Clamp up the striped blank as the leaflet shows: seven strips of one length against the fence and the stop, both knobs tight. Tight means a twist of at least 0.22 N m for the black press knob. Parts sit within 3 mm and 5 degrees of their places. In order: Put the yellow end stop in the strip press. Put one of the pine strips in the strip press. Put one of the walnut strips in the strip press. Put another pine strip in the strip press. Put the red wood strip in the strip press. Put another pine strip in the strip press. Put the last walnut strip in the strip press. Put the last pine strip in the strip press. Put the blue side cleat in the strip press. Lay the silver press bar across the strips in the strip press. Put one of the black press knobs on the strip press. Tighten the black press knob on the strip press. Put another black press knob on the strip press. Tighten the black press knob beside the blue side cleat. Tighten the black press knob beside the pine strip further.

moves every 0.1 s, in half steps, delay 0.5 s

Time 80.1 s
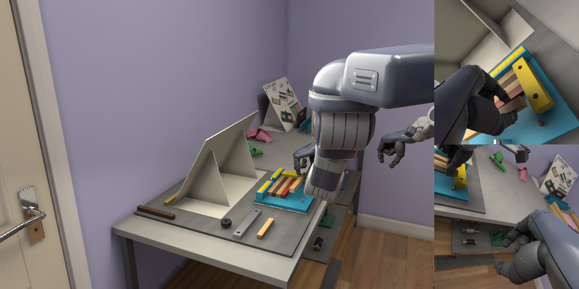C520 R640619521491598515451482585011t515529624i515566626m506544574r490540566l479540559e656626437 L574636538493600494588503452003t515466624i516442626m507455563r490457556l478458551e568607459

L500506500
L500502500
hold
Lt508466484i506532484
hold
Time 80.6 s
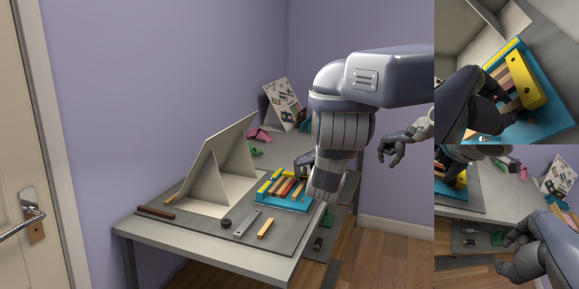C520 R640619521491598515451482585011t515529624i515566626m506544574r490540566l479540559e656626437 L575643537493600493590503456003t515466624i516442626m507455563r490457556l478458551e569608458

L499500497
hold
L499500497
hold
L499498497
hold
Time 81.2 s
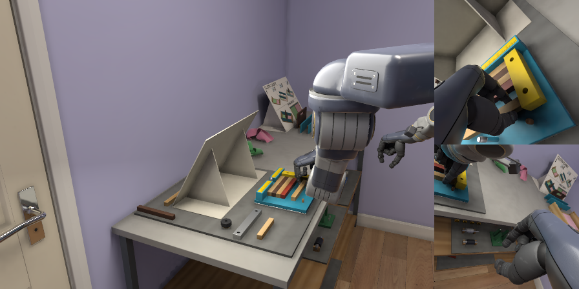C520 R640619521491598515451482585011t515529624i515566626m506544574r490540566l479540559e656626437 L575643538494600494590503456002t515465624i516441626m507455563r490457556l478458551e569607458

hold
hold
Lt504472488i505527488
L501500498t501489497i501511497
Lt500501500i501500500
Lt500502500i501498500
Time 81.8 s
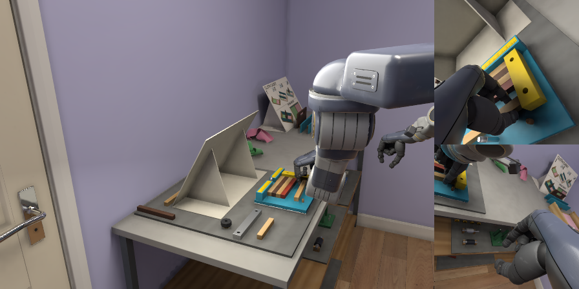C520 R640619521491598515451482585011t515529624i515566626m506544574r490540566l479540559e656626437 L575643537494600493590503456002t517465624i516441626m507455563r490457556l478458551e569607458

Lt500503500i500498500
Lt500504500i500497500
Lt499506500i499496499m500499503r500501502l500501501
Lt498506500m500501507r500502506l500502505
Lt498506500i499498499m500501504r500501505l500501504
